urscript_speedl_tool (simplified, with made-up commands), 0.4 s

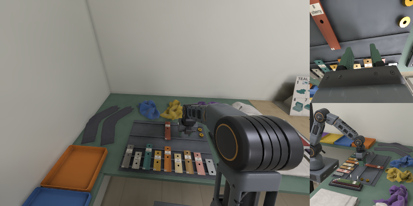R 176 548 445, 1 99 12, 100 -1 -6, 44. Base. Camera 628, 0 60 80, 100 0 0

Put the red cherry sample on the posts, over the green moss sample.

speedl(in_tool([0.053, -0.175, 0.032, -0.02, 0.01, 0.04]), a=5)
rq_move(136)
set_base([0.000, 0.000, 0.000])
